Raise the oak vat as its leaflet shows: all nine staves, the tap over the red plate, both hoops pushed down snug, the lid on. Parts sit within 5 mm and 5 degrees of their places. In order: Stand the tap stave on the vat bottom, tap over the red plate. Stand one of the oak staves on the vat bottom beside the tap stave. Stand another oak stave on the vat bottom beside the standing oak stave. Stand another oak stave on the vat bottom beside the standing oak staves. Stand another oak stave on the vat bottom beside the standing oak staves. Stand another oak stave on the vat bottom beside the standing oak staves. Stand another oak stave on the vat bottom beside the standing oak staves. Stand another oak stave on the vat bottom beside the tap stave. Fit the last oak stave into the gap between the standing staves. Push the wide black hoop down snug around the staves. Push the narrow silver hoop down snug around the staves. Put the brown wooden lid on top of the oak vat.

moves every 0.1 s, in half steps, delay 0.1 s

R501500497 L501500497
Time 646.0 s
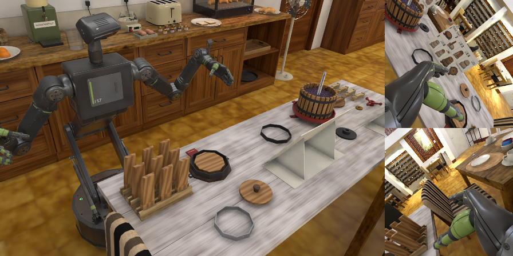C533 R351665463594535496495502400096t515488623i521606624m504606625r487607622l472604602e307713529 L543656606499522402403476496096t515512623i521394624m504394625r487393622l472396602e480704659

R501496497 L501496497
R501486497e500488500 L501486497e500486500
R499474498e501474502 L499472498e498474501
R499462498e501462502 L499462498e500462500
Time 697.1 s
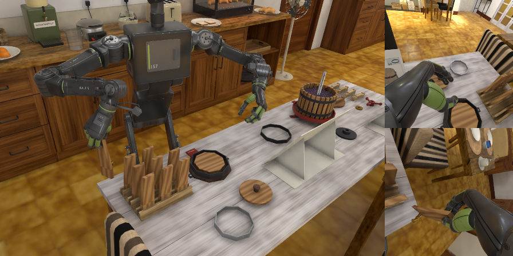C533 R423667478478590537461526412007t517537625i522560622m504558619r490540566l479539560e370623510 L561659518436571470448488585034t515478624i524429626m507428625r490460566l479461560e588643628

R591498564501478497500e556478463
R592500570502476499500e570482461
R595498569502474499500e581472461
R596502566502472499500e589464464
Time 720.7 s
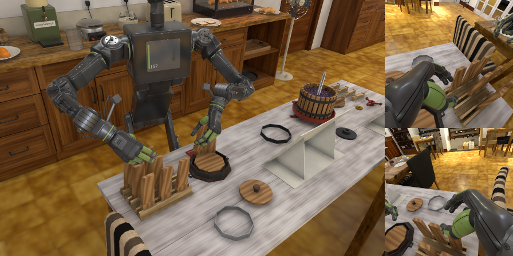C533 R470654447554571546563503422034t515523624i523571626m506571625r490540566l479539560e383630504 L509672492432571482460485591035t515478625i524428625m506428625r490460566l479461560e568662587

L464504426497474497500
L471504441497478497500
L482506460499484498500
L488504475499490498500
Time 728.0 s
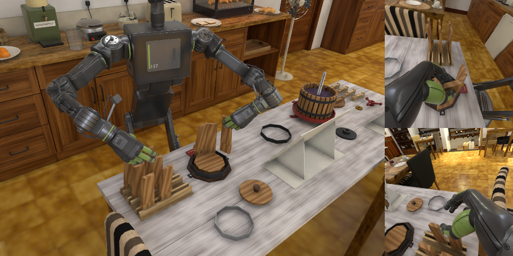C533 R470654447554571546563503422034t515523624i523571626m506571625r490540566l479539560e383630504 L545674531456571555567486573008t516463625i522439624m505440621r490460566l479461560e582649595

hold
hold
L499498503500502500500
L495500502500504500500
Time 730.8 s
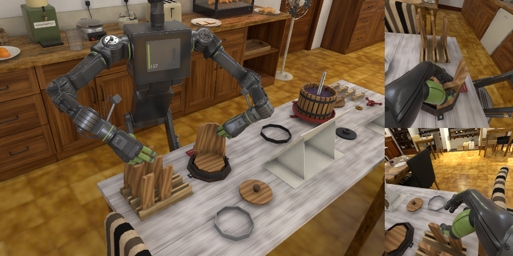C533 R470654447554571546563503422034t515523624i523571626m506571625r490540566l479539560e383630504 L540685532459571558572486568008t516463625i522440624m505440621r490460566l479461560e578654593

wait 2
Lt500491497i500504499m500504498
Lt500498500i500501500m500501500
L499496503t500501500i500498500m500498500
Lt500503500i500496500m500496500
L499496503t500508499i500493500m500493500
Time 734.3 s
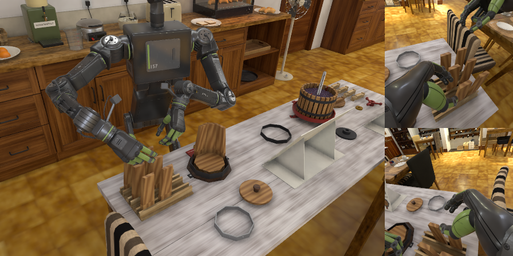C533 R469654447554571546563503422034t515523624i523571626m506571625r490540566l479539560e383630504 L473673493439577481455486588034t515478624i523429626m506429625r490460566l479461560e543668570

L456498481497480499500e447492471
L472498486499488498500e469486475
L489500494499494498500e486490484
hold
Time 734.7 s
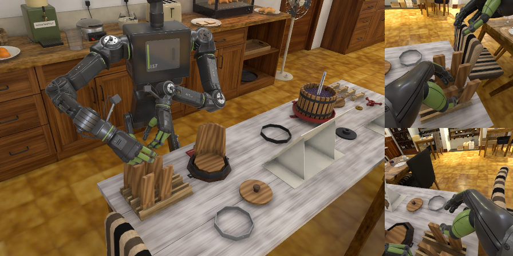C533 R469654447554571546563503422034t515523624i523571626m506571625r490540566l479539560e383630504 L463674488444578472442488580034t515478624i523429626m506429625r490460566l479461560e532666563

hold
L502496504
L501500502
L503512503e510494498
L505526502e519492498
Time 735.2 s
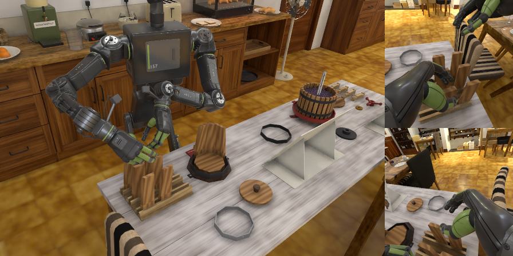C533 R470654447554571546563503422034t515523624i523571626m506571625r490540566l479539560e383630504 L463674487445578471441488580034t515478624i523429626m506429625r490460566l479461560e531666563

L505534502497498499500e515498504
L502538504e505508511
L501536506
L501528506
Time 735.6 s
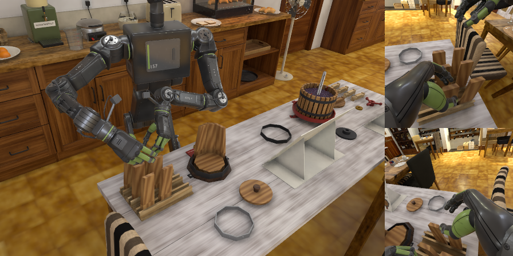C533 R470654447554571546563503422034t515523624i523571626m506571625r490540566l479539560e383630504 L463681487446578469440489579034t515478624i523429626m506429625r490460566l479461560e535666564

L502512504
hold
L501498502
hold
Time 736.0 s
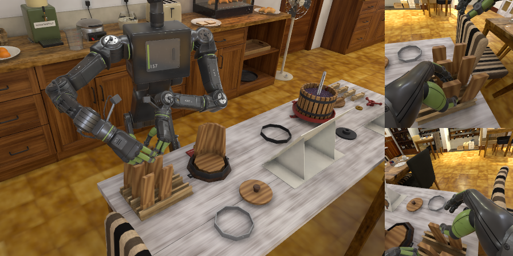C533 R469654447554571546563503422034t515523624i523571626m506571625r490540566l479539560e383630504 L464685487446578470440489579034t515478624i523429626m506429625r490460566l479461560e535667566

Lt500494500i498503500m498504500
Lt499493501i499506499m498507498
Lt500493501i499507499m498507498
Lt500492500i500507498m499507497
Lt501490499i500507498m500507497
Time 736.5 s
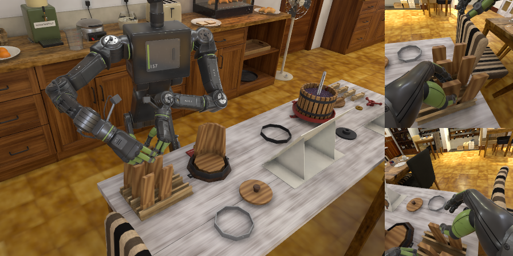C533 R469654447554571546563503422034t515523624i523571626m506571625r490540566l479539560e383630504 L463685487446578470440489579022t515472625i522435625m504435624r490460566l479461560e535667566

Lt501490499i499507498m500507497
Lt502490499i499507498m500507497
Lt501488497i499507497m500507496
Lt501486496i499507497
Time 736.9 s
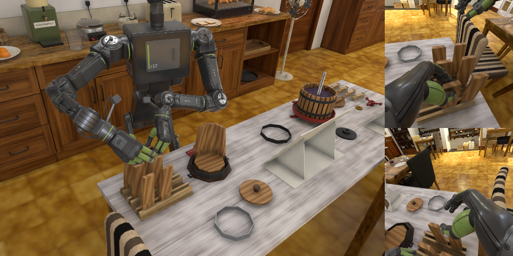C533 R469654447554571546563503422034t515523624i523571626m506571625r490540566l479539560e383630504 L463685488446578470440489579009t516465625i522441623m504441621r490460566l479461560e535667566

Lt500486496
Lt500486496m501506497
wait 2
L503494501
L504490500
L502482499500500500500
L501474502
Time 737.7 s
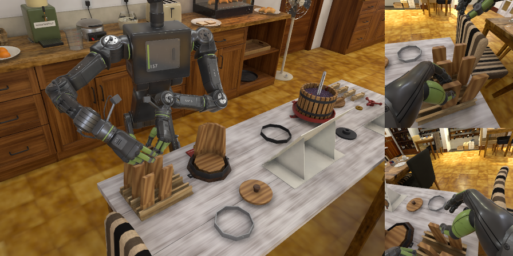C533 R469654447554571546563503422034t515523624i523571626m506571625r490540566l479539560e383630504 L464684487445578470440489579008t515465625i521441623m504442621r490460566l479461560e535667565

L501462502
L503454503
L502456504e500480480
L500466504
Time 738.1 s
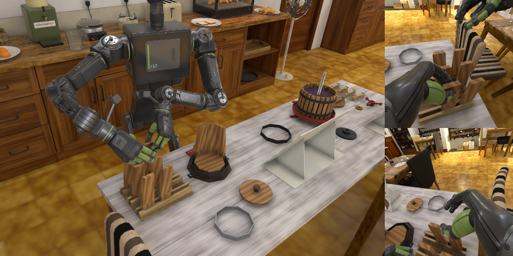C533 R469654447554571546563503422034t515523624i523571626m506571625r490540566l479539560e383630504 L464677487445578470440489580008t515465625i521441623m504442621r490460566l479461560e534665563

hold
L501492502
hold
hold
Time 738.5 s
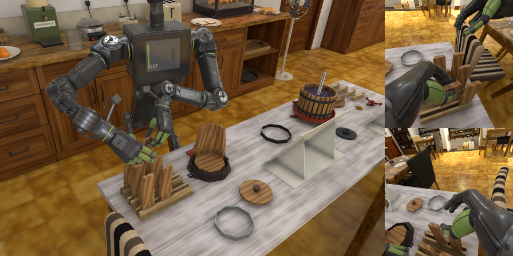C533 R469654447554571546563503422034t515523624i523571626m506571625r490540566l479539560e383630504 L464673487445578470440489579008t515465625i521442623m504442620r490460566l479461560e534663561

L516496506500506500500
L535492510500514500500
L559486515500524500500
L576482516500532500500
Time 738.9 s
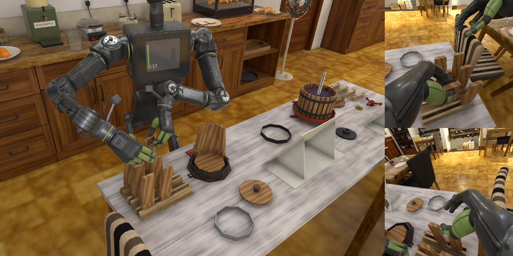C533 R469654447554571546563503422034t515523624i523571626m506571625r490540566l479539560e383630504 L467673488444578473444489582008t515465625i521442623m504442620r490460566l479461560e538663562

L586482516500536500500
L592482518501538502500e594466538
L592478519501538502500
L591476522500538500500
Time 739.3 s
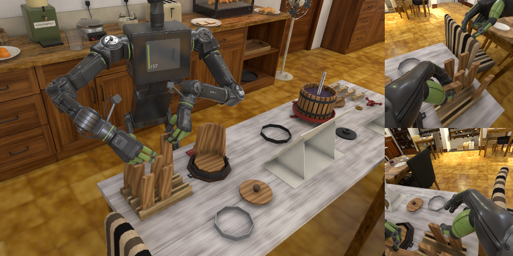C533 R470654447554571546563503422034t515523624i523571626m506571625r490540566l479539560e383630504 L484670492439578488467488594008t515465625i521442622m504442620r490460566l479461560e558659570

L591480522502538499500
L591480520502538499500
L584482516500538500500
L574486512500538500500
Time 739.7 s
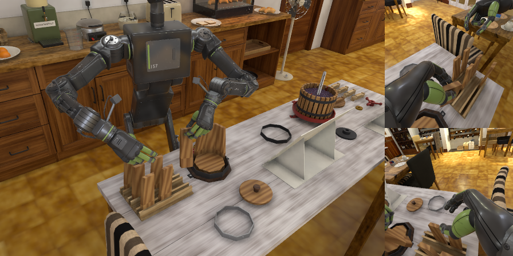C533 R469654447554571546563503422034t515523624i523571626m506571625r490540566l479539560e383630504 L504666496439579506494488599008t515465625i521442623m504442620r490460566l479461560e572650579

L559494515501540502500
L548498518501540502500
L539502517500540500500
L538504516499538498500
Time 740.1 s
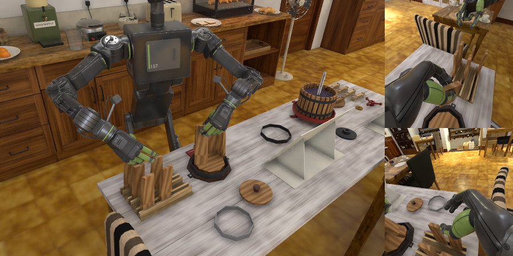C533 R470654447554571546563503422034t515523624i523571626m506571625r490540566l479539560e383630504 L517664499442578523522488597008t515465625i521442623m504442620r490460566l479461560e576646581

L538504516500538500500
L539504517500538500500
L538504516500538500500
L538504516499540498500
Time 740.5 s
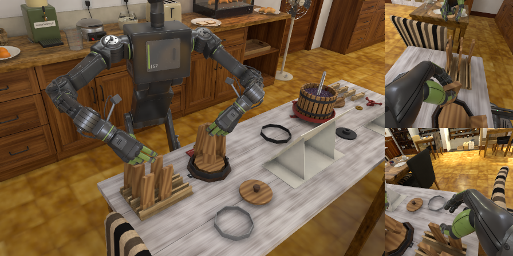C533 R470654447554571546563503422034t515523624i523571626m506571625r490540566l479539560e383630504 L526666503451578538548488587008t515465625i521442623m504442620r490460566l479461560e575644577

L536506516501540497500
L536506516502538499500
L537506518500538500500
L538504520500538500500
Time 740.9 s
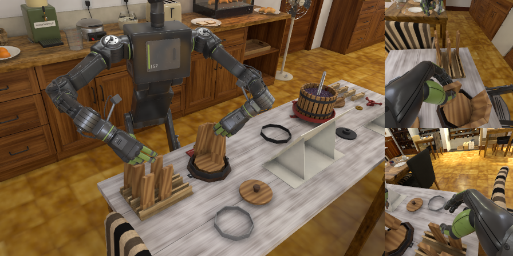C533 R470654447554571546563503422034t515523624i523571626m506571625r490540566l479539560e383630504 L534667506464578551571487570008t515465625i521442623m504442620r490460566l479461560e573641571

L538502520499538498500
L535502519499538498500
L535502519502538499500e482462466
L533502520502538499500e485456467
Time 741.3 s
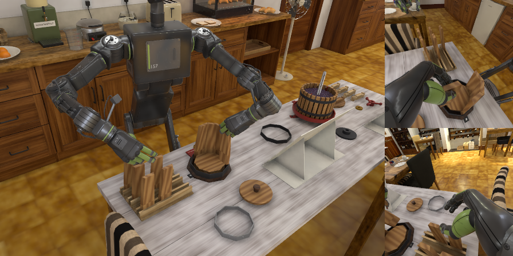C533 R470654447554571546563503422034t515523624i523571626m506571625r490540566l479539560e382630504 L543669510480579559587487547008t515465625i521442623m504442620r490460566l479461560e569636565

L529506524499538498500e488466475
L517512527499536498500e490482483
L503516530500528500500e498494495
L491518528500518500500e505500502
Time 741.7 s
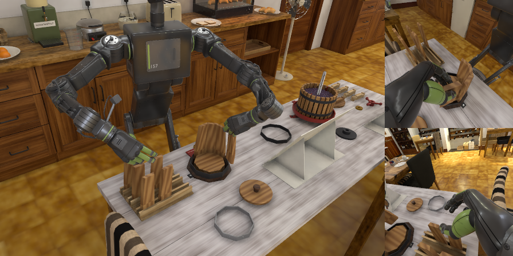C533 R470654447554571546563503422034t515523624i523571626m506571625r490540566l479539560e382630504 L549671515497578562597486521008t515465625i521442622m504443620r490460566l479461560e568630561

L484516527500510500500e511500510
L481510522e511500510
L489504514e507498506
L494500507
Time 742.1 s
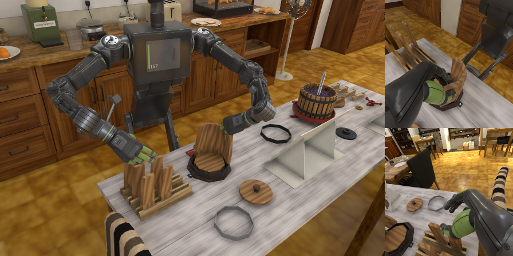C533 R469654447554571546563503422034t515523624i523571626m506571625r490540566l479539560e382630504 L547674520503578562598486512008t515465625i521442622m504443620r490460566l479461560e571630564

hold
hold
L499498503500500500500
L497502503501504497500
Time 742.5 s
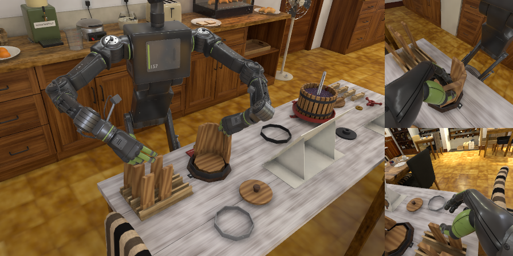C533 R469654447554571546563503422034t515523624i523571626m506571625r490540566l479539560e383630504 L546675520503578562598486512008t515465625i521442622m504443620r490460566l479461560e571630564

L494504507503508497500e490492487
L492504506505510496500e485488482
L492504506504510494500e485490482
L494508505503510497500
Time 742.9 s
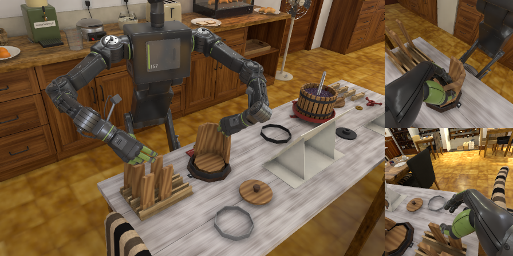C533 R470654447554571546563503422034t515523624i523571626m506571625r490540566l479539560e383630504 L545676521508577564598484507008t515465625i521442622m504443620r490460566l479461560e570629563

L496508506501508497500
L498510505
L500510504
L501510506
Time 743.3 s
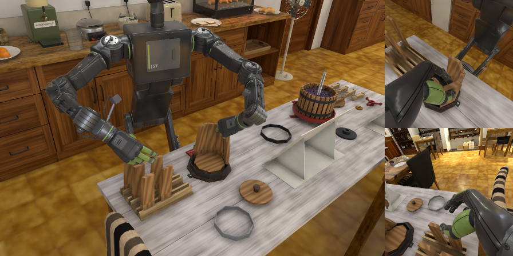C533 R469654447554571546563503422034t515523624i523571626m506571625r490540566l479539560e382630504 L544678521513575564598481502008t515465625i521442622m504443620r490460566l479461560e568629561

L501510506
L500510504
L499508503
L499508503
